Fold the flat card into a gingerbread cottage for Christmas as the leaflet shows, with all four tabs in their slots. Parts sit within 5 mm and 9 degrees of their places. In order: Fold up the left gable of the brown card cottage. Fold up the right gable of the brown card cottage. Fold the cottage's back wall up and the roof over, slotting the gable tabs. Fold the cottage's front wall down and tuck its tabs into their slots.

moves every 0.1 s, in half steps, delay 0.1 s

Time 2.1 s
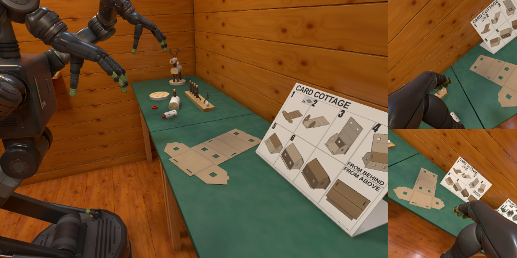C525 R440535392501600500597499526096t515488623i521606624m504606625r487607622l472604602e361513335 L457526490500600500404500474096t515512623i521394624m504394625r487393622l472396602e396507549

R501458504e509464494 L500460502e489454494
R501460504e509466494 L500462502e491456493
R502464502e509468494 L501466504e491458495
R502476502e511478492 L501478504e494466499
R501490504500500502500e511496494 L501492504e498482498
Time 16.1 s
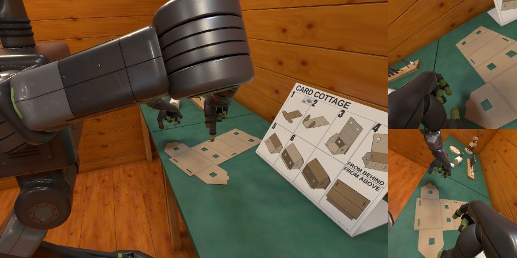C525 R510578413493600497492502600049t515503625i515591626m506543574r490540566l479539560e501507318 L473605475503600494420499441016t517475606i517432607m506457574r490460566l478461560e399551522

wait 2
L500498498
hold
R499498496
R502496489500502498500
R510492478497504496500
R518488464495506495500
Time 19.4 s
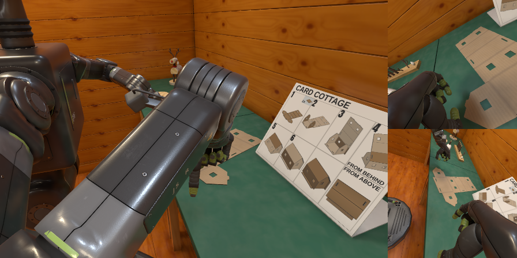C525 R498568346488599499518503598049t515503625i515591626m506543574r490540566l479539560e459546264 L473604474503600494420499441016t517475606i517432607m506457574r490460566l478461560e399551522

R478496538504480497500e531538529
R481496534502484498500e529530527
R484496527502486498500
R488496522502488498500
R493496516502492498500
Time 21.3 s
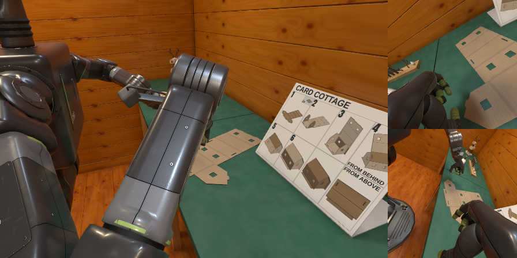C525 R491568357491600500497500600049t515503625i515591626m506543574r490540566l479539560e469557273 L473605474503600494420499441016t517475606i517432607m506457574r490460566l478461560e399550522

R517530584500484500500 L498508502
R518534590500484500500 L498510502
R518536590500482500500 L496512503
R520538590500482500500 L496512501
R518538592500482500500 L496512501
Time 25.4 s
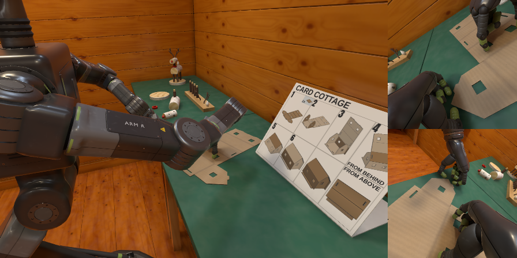C525 R509619450492599494441500581050t515502624i516590625m506543574r490540566l479539560e491565370 L469625475504600495420500440016t517475606i517432607m506457574r490460566l478461560e396557520

Rt498505500 L508502488
Ri499499500 L510502488
Rt498506500 L510502488t503500500
R501512496
Ri500502500
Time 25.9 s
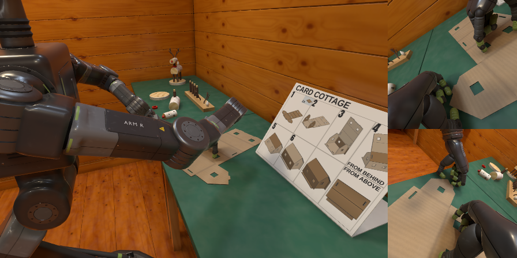C525 R509619450492599494441500580049t514502624i515588625m506543574r490540566l479539560e491565370 L470625473504600495420500440016t516475607i517432608m506457574r490460566l478461560e398559520

Rt501506501 L507494493
L505486495
Rt501506501i499503500 L507478495
Rt501506501i499503500 L507474495t503499500
L507470493495500497500
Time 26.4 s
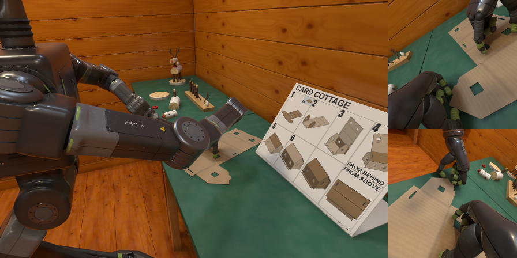C525 R509619450492599494441500580049t514503624i515589625m506543574r490540566l479539560e491565370 L470623473504600495420500440017t516475607i517431608m506457574r490460566l478461560e398558520

Rt502506500 L508468490493500493500
L510464488490500492500t503498499
Ri499503500 L512462486488500490500
Rt502505501 L515460479486502490500
Rt503505501 L518460475486502492500t500499499
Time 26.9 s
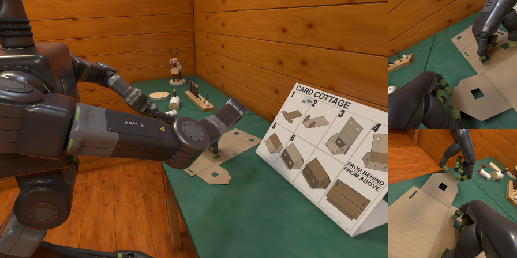C525 R509619449492599494440500580048t514504624i515589625m506543574r490540566l479539560e491565370 L471615471509599488420500440016t519475607i517431608m506457574r490460566l478461560e396555521

Ri500504500 L521462470489502494500t499499500
L524462465491502493500t498499500
L529466458t498500500e543506492
Rt503506500 L531472456t498500500i500501500
Rt502506500i500498500 L535482453
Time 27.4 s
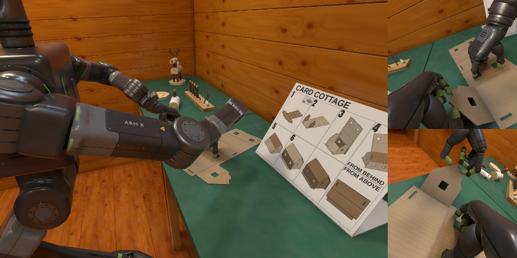C525 R509619450492599494440500580049t514504625i515591626m506543574r490540566l479539560e491565370 L477605464515597480420500440016t518474606i517431608m506457574r490460566l478461560e401554521

Rt501510500i500492500m500500498r500500498l500500498 L535490447t499500500
Rt501515500i501486500m500500497r500500497 L537502445
Ri501486500m500500497r500500497l501500497 L537514447
Rt501511500i501491500m500500497r500500497 L536530449
Rt501504500i500498500m500500497r500500497l501501497 L533546454t500501501i499499502e550532463
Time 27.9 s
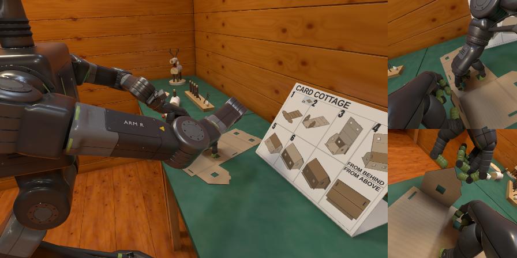C525 R509619450492600494440500580040t515509624i515584626m506543571r490540564l479539558e491564370 L486601451516597480420501441015t517474605i517432606m506457574r490460566l478461560e418561514

Rt501500500i500502500m500500497r500500497 L530556460i499499503
Rt501499500i500504500m500500497r500500497l500500498 L532544462t500501501
Rt500498500i499505500m500501498r500501498l500500499 L526538465
Rt500497500i499506500m500501500r500501500 L523538470i500499500
Rt500496500m500500502r500501502l500500501 L520538476
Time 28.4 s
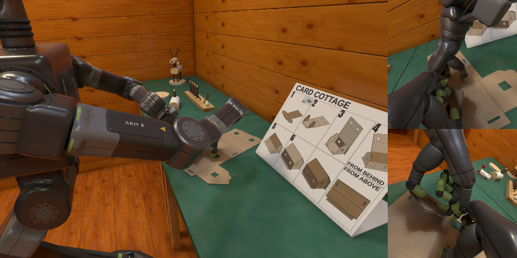C525 R509619450492599494440500580039t515510624i516582626m506544567r490540560l479540554e491565370 L494612440515597480420500440016t517475607i517432608m506457574r490460566l478461560e428569505

Ri499507500m500499503l500500502 L515536481
Rm500499503r500500503l500500503 L508528488
Rt500496500 L503518495e503502495
Rm500500502
Rt500496500r500500501l500499501
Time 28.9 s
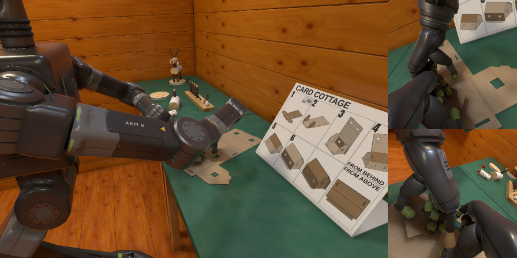C525 R509619450492599494440500580040t515509624i515585626m506543570r490541563l479540557e491565370 L498621437515597480420500440017t517475607i517431608m506457574r490460566l478461560e431573500

Ri500504500
Rt500496500m500500501
Rr500500501
Rl501500501
Lt500497500i500503500
L500500498t501495500i501505500
Li501505500
Li501505500
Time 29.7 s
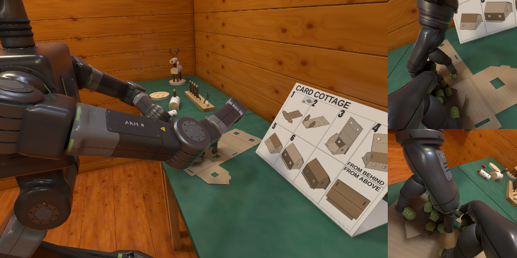C525 R509619450492599494440500580041t515509624i516586626m506543572r491541565l479539559e491565370 L498621437515597480420500440012t517472607i518434608m506457574r490460566l478461560e431573500

Rm500500501 Lt500498500i500505500
Li500505500
Lt500498500i500505500
Lt500497500i501505500
L502496500t500496500i501505500
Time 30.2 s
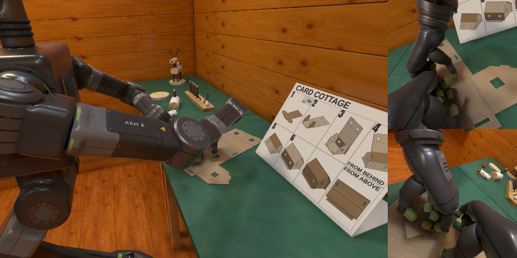C525 R509619450492599494440500580041t515509624i516586626m506543573r490541565l479539559e491565370 L498621436515597480420500440005t517469607i518441608m506457574r490460566l478461560e431573500

L506478499500498500500t500496500i501505500
L510460498502496500500t500496500i500505500
L499450508505498503500
L484444523509500507500t500497500
L472444537512500510500t500497500
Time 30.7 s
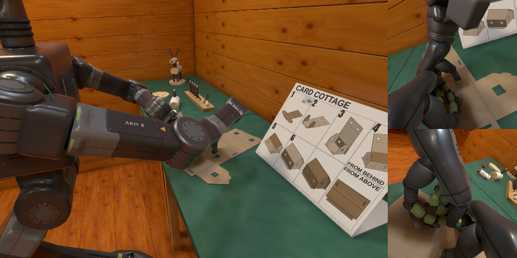C525 R509619450492599494440500580041t515509624i516586626m506543573r490541565l479539559e491565370 L498613438514597482421500439000t518463607i519448608m506457574r490460566l478461560e433571500

L467446542514500512500t500496500e498460525
L465456543517500513500t500495499e496462525
L464466541516500511500t500496497i501505497r500500499l501500499e494468521
L466480536516500511500t502488491i503513491m500500497r500500497l501500498
L469486534514500512500t503481486i504519485l501500497
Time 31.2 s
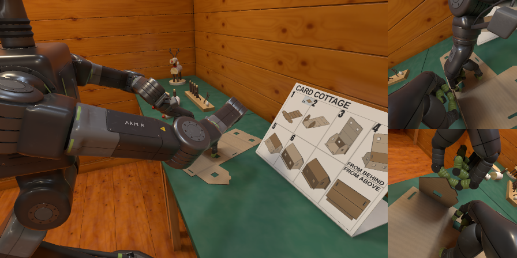C525 R509619450492599494440500580041t515508624i516586626m506543573r491541565l479539559e491565370 L488601450504600495421500439000t517460606i519449608m506457574r490460566l479461559e432562507

L478478524514500512500t504479484i505519484m500500497r500500497
L490466514512500510500m500500497r500500497l501500497
L509470484512500510500m500500497r500500497e549466479
L528484461512500510500m500500497r500500497l500500498e576456460
L536504451512500508500m500500497r500500497l500500498e577464452
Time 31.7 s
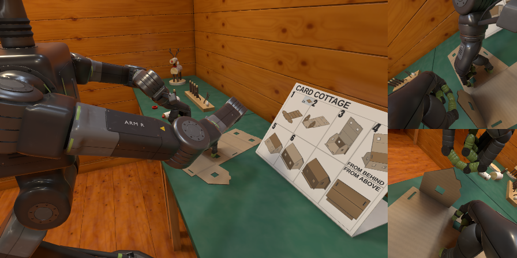C525 R509619450492599494440500580042t515508624i516586626m506543573r490541565l479539559e491565370 L486595452495600507421500439000t517459606i519450607m506457569r490460561l479461555e435556507

L533520456507500507500m500500497l500500498e559478455
Ri500503500 L520526474m500500497r500499497l500499498e534482474
Re501500496 L505526495502500500500m500500497l500499498e511480494
L492516510m500499498e497480509
L486502515m500499498r500499499l500499499e489482516
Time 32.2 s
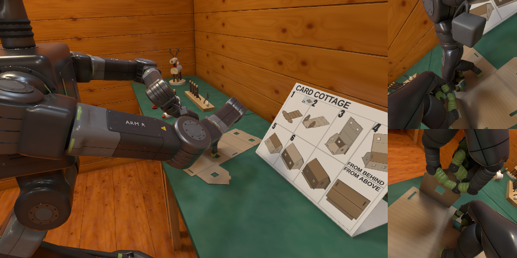C525 R509619450492599494440500580042t515508624i516588626m506543573r490541565l479539559e492564370 L491601446491599512421500439000t517459606i519450607m507456564r490459557l479460552e448549499

L487496517m500499499l500499499e485488519
L489494516m500499499r499499499l500499499e485492517
L490496514r499499499l500499499
L492496510r499499499
L493496507r500498499
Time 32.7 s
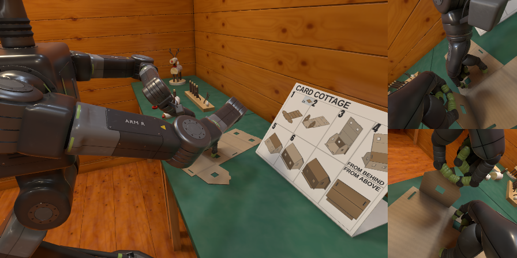C525 R509619450492599494440500580042t515508624i516588626m506543573r490541565l479539559e492564370 L488601451491599512421500439000t517459606i519450607m507455563r490458556l478458551e445546503

L495496505
L496498503r500499500
hold
hold
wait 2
L503498495
